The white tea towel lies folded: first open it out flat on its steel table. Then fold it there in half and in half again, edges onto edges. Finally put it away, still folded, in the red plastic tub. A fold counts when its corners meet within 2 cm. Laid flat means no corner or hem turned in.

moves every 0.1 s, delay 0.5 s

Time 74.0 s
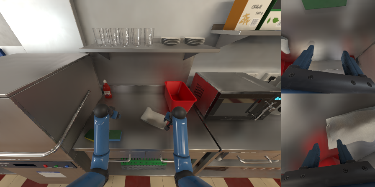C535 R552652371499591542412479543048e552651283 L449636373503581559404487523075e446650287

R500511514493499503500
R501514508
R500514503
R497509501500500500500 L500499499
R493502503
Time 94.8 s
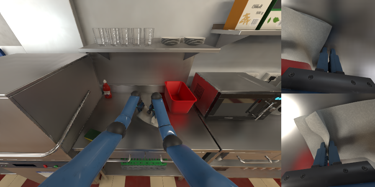C535 R530663392505600506415501553011e540626312 L497665412515596523415500553009e467609321

hold
hold
R500499499
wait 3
R501500500500500500509
R501500499500500500519
R501499499
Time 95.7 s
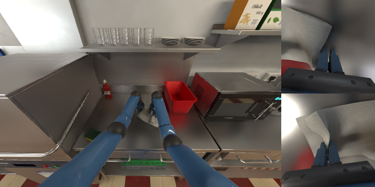C535 R530661391504600506415500553011e540625312 L497665412515596523415500553009e467609321

R501499499
hold
R501500499
R501500499
R503500498501500500500
R511500493504500500500
R519500488506500500500
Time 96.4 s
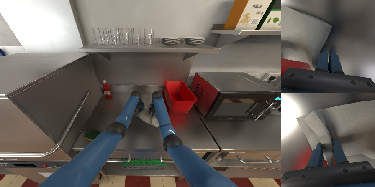C535 R531661391504600506415500553030e540626312 L497665412515596523415500553009e467609321

R523501485507500500500
R523500485508500500500
R522498486509500501500
R517493488509500501536
R504482492511500501500
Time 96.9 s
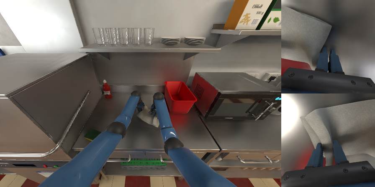C535 R534661389504599510415498553030e542629310 L498665412515596523415500553009e467609321

R491474496513500501500
R490481498508500500500
hold
R500500500500500500500 L500500500
hold
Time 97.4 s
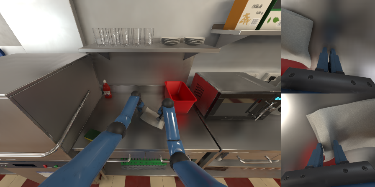C535 R545659382503596527415488552030e548641298 L497665412515596523415500553009e467609321

R500500500
hold
hold
hold
hold
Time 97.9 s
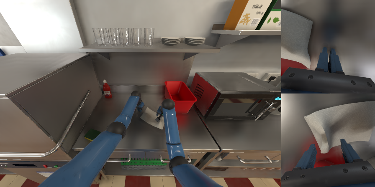C535 R542653381502593536415482550066e547644294 L497665412515596523415500553009e467609321

R514503493500497498486
R528506486501493496472
R532507483501491496500
R532506483500492495460
R532506483500492495460
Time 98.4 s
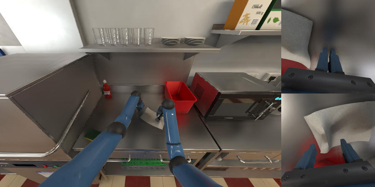C535 R542652381502593536415482550066e547644294 L497665412515596523415500553009e467609321

R531507483500492495460
R531507484500492495500
R529506485500492495460
R518504490500495497466
hold
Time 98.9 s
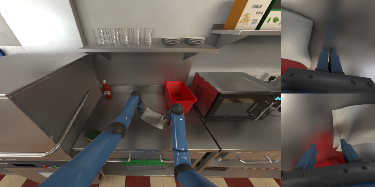C535 R557656373504593538408489538066e552648288 L497665412515596523415500553009e466609322

hold
hold
hold
R485498504500504500500
R469496509500507501500
